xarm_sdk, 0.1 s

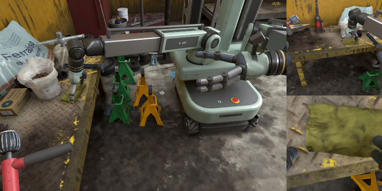R 265 -846 490, -12 -31 -94, -99 11 9, 112, tips 0 -65 146, 12 64 147, -12 64 147. L 540 -370 759, -27 -95 -18, -96 28 0, 126, tips 0 75 145, 12 -74 147, -12 -74 147. Camera 916 -546 1024, -73 3 -68, 8 100 -4
right.set_servo_cartesian([265.1, -846.3, 490.0, 174.2, -18.8, -94.4])
right.set_gripper_position(754)
right.move_thumb(0.0, -64.9, 145.5)
right.move_index(11.5, 64.0, 146.6)
right.move_middle(-11.5, 64.1, 146.6)
left.set_servo_cartesian([540.3, -369.9, 759.4, -179.9, -79.8, -106.2])
left.set_gripper_position(850)
left.move_thumb(0.0, 75.1, 145.5)
left.move_index(11.5, -74.1, 146.5)
left.move_middle(-11.5, -74.1, 146.5)

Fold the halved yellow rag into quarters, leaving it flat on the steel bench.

right.set_servo_cartesian([264.1, -847.4, 490.4, 174.8, -19.6, -96.7])
right.set_gripper_position(752)
right.move_thumb(0.0, -64.6, 145.6)
right.move_index(11.5, 63.7, 146.5)
right.move_middle(-11.5, 63.4, 146.5)
left.set_servo_cartesian([540.2, -369.6, 759.5, -179.9, -79.8, -106.3])
